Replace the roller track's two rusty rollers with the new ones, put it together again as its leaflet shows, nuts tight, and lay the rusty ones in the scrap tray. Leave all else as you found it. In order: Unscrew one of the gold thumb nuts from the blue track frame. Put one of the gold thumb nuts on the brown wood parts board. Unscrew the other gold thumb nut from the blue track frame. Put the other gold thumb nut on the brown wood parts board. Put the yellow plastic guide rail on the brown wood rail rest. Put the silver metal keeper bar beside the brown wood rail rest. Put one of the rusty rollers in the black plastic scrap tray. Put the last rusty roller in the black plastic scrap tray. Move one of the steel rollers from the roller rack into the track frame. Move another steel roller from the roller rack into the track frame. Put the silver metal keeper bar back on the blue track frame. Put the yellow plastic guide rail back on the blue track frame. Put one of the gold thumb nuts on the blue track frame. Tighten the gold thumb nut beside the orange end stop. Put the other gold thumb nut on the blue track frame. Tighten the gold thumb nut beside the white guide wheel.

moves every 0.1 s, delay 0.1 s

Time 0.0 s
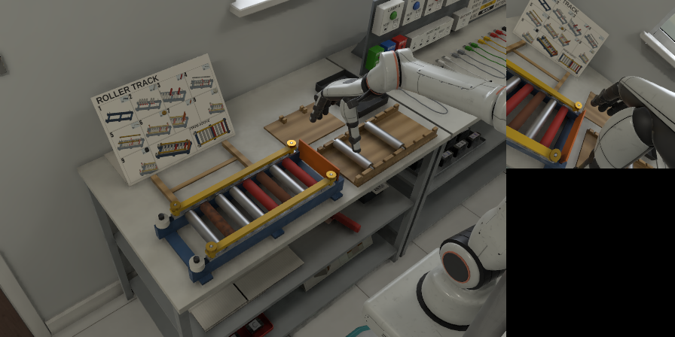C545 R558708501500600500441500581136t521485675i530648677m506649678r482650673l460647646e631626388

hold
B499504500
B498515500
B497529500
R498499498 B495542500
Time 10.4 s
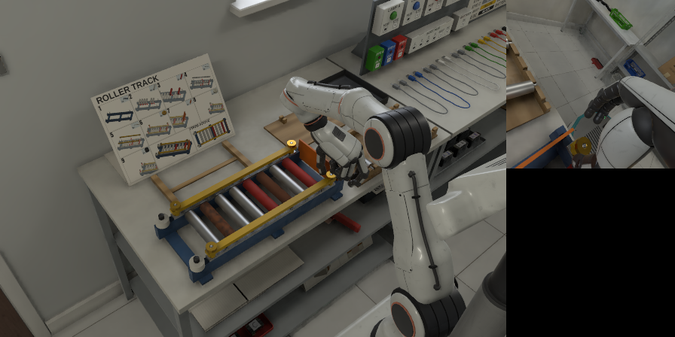C545 R565746496500600500591500460070t521521676i534612678m509613678r486557593l470556584e569642417

hold
hold
hold
R501498499
hold
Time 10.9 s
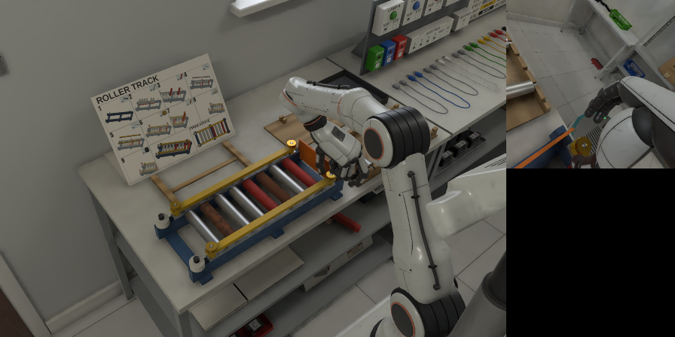C545 R564746496500600500591500460072t521520676i534613678m509613678r486557593l470556584e569642417

hold
hold
R504500486500502500500
R509500474500504500500
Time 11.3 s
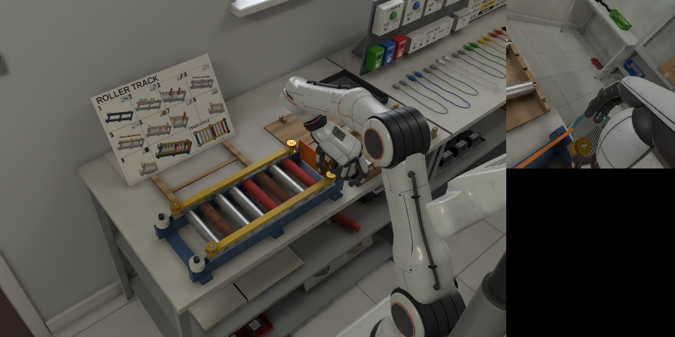C545 R565746496500600500591500459072t522520676i534613678m509613678r486557593l470556584e569642417

R515500476501504500500
R521500486500504500500t500505500
R524500499499504500500t501507500
R520500506499504500500t504508500
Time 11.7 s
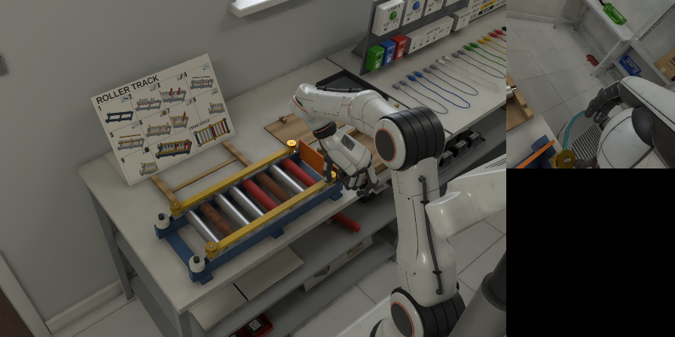C545 R571746487500600500589500454076t516516676i534613678m509613678r486557593l470556584e572638411

R503500493500504499500t508506501
R485500478500505499500t511503501
R468498490500505499500t505499501
R464497515500505499500t500497500
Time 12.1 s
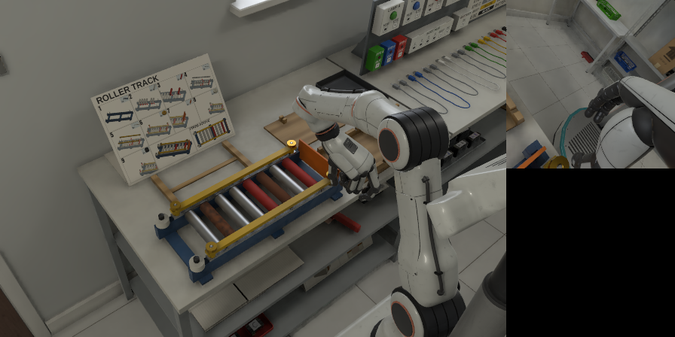C545 R569746483500600500586500449068t523523677i534613678m509614678r486557593l470556584e573637409

R485500529499504500500t498497500
R509502528500504501500
R514500507500504501500t499499500
R506498484501503501500
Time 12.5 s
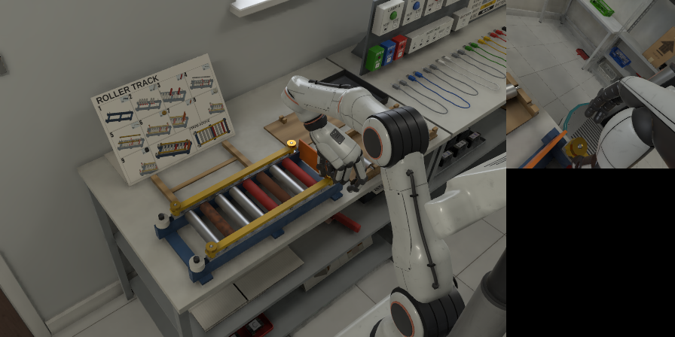C545 R565746493501600499583499444075t519517677i534613678m509614678r486557593l470556584e569643418

R508498476501503500500t502505500
R517499481501504500500t501508500
R524499496500504500500t502509500
R522499504499504500500t505508500
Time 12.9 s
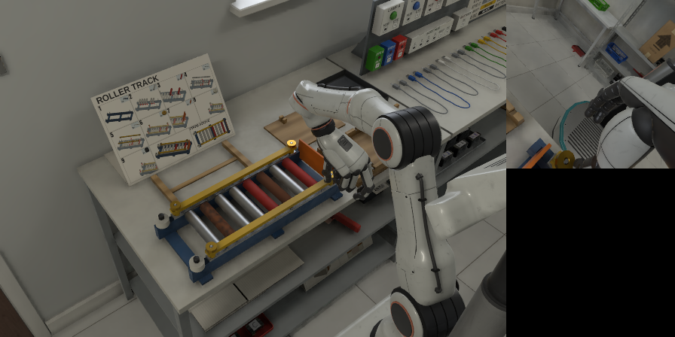C545 R569746485500600501580500440075t517517677i534613678m508614678r486557593l470556584e572639413

R505499492499504500500t507505500
R482500478500505500500t507500500
R466498492501505499500t501498500
R466498518500504499500t499496500
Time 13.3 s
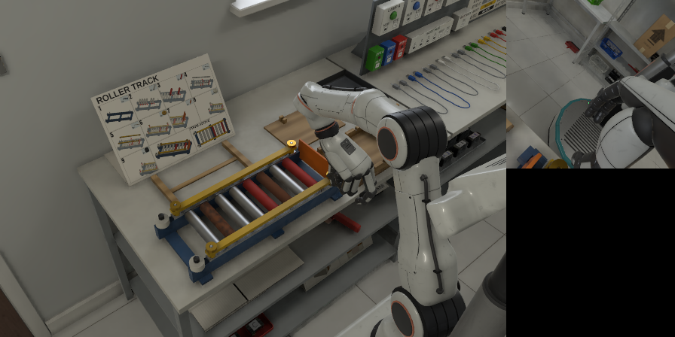C545 R567746481500600500576500435068t523524676i534613678m508614678r486557593l470556584e573638411

R486500533499504500500t498496500
R511502529499504501500
R513501507500503501500
R504500483501503501500
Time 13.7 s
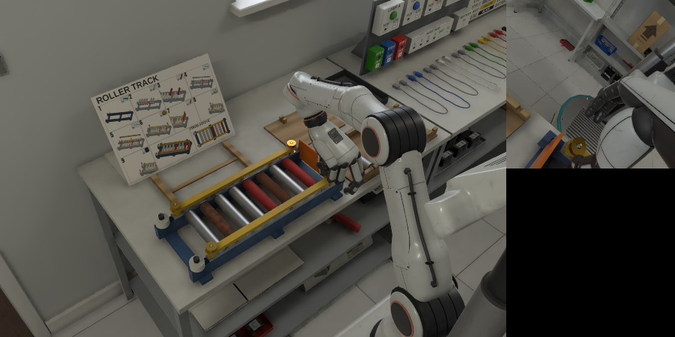C545 R564746492501600499572499431074t520518676i534613678m509614678r486557593l470556584e569645421

R507499475501504500500
R517498480501504500500t500507500
R525498495500504500500t502508500
R525499503500504500500t505508500
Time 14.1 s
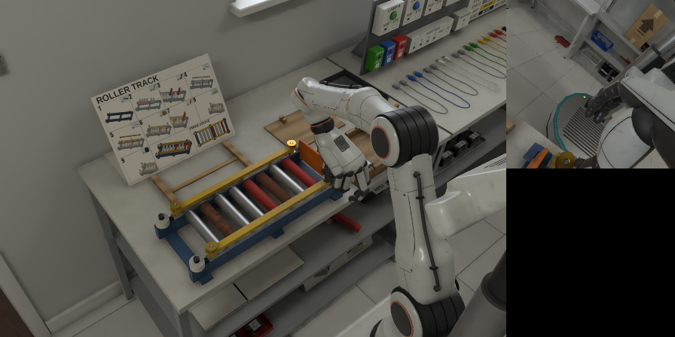C545 R567746484500600500569500428075t517517676i534613678m509614678r486557593l470556584e572641416

R506500493500504500500t508504500
R483499479500504500500t508499501
R466498491500504499500t501497500
R466498516500504499500t499496500
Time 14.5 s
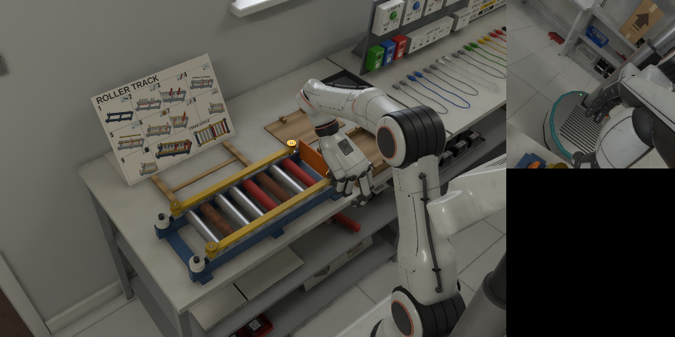C545 R566746480500600501565501424068t523524676i534613678m509614678r486557593l470556584e574639413

R487501531499504500500t498497500
R510501530499504501500
R513500509500504501500
R505499485501504501500
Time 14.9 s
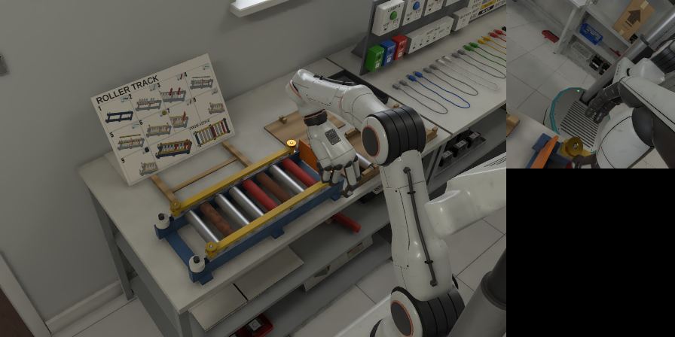C545 R562746491501600499560499420074t520518676i534613678m509614678r486557593l470556584e570646422

R507498476501504500500
R517499481501504500500t501506500
R525499495500504500500t503507500
R526499504500504500500t506506500
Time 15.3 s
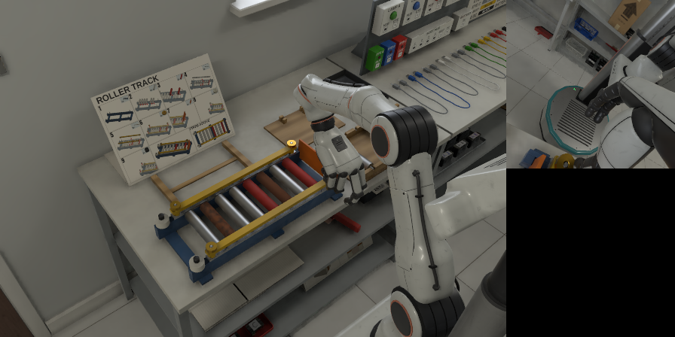C545 R566746483500600500556500417074t516518676i534613678m509614678r486557593l470556584e572642417

R507500494500504500500
R485500480500504500500t507497501
R468499490500504499500t501497500
R464498513500504499500t499497500
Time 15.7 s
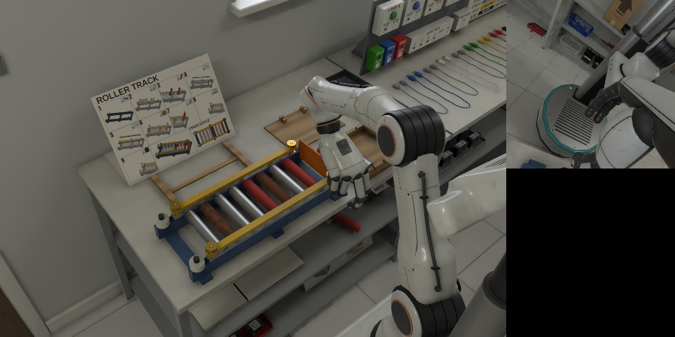C545 R565746479500600500551501414070t524522677i534613678m509614678r486557593l470556584e574640415

R478499528499504500500t498498500
R498500529499504501500t498499500
R515500522500504501500
R520499513501503501500
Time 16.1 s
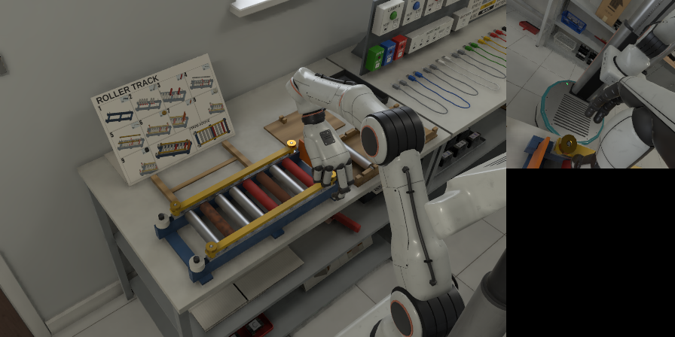C545 R558745489501600499546499411072t522520677i534613678m509614678r486557593l470556584e570647424

R514499506501502501500
R507499501
Rt503503500
R502499499t504504500
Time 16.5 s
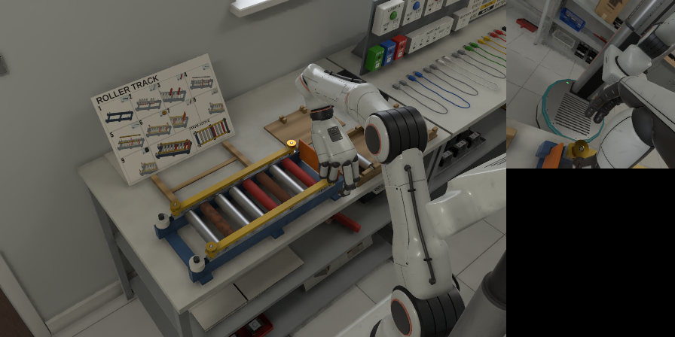C545 R562745491500600499544500410075t519517676i534613678m509614678r486557593l470556584e572648426

R501499499t504505500
R497500493
R494500485t504506500
R497500480t502508500
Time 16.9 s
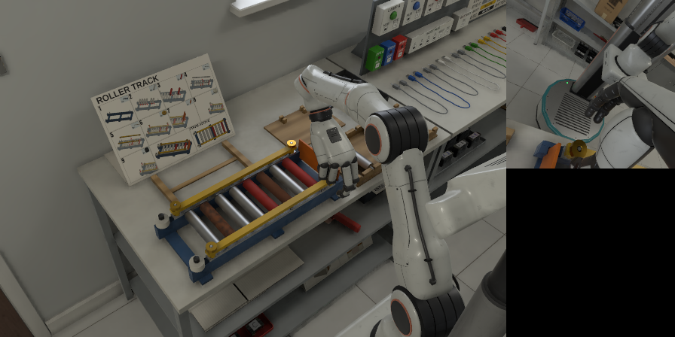C545 R561746490500600500544500410077t523515677i534613678m509614678r486557593l470556584e572648425

R505500478t501511500
R515499483t503513500
R522499492t505512500
R524500503t507507500
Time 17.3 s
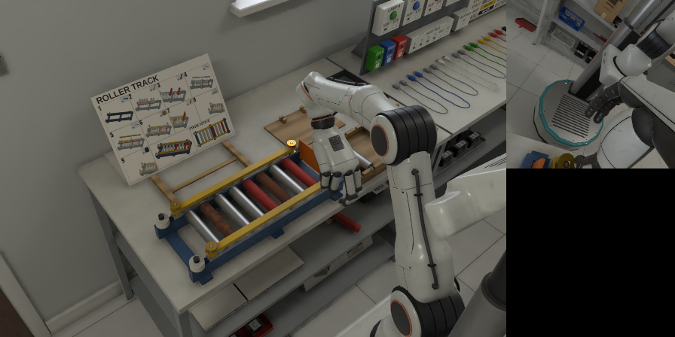C545 R563746482500600500544500410068t518524676i534613678m509614678r486557593l470556584e573643419

R519501508t506500500
R502501493t503498500
R482499478t498494500
R468498492t497494500
